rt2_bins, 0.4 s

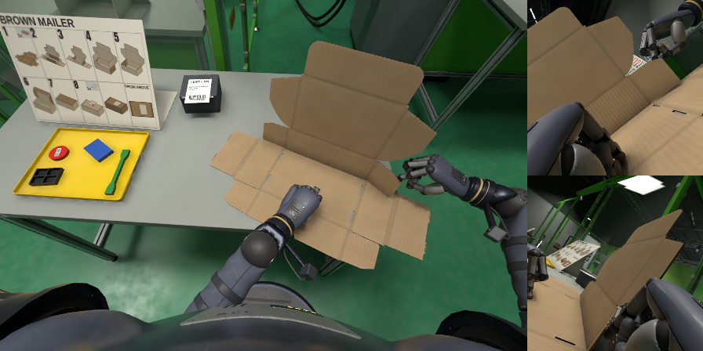R 444 -314 864, 28 69 -67, 40 55 73, 0, tips 21 44 80, 18 47 124, 6 44 74, -10 40 66, -22 39 60. L 392 -115 810, 51 -39 -77, -62 45 -64, 0, tips 21 -44 80, 17 -50 125, 6 -44 74, -10 -40 66, -22 -39 60. Camera 117 5 1375, 53 3 -85, 6 -100 0

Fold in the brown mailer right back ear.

0 117 148 132 113 121 108 255 128 128 128 128 129 129 128 128 128 128 128 128 128 128 128 128 128 128 128 128 128 255 128 128 128 128 128 128 128 128 128 128 128 128 128 128 128
